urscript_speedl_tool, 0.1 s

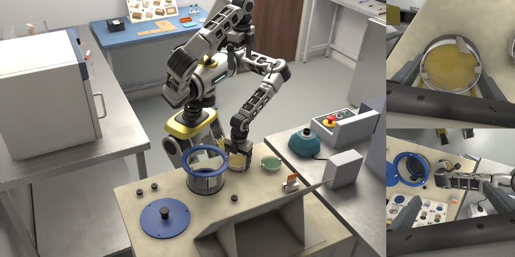R 157 597 1229, 0 100 0, 63 0 78, 110. L 161 1043 1162, 0 100 0, 80 0 -60, 91. Base. Camera 1061, -2 59 80, 100 3 0

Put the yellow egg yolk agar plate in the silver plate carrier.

speedl(in_tool([-0.017, -0.073, 0.035, 0.00, 0.06, 0.39]), a=5) # right
rq_move(93) # right
speedl(in_tool([0.001, -0.003, -0.001, 0.03, 0.00, 0.01]), a=5) # left
rq_move(12) # left
set_base([0.000, 0.000, 0.00])
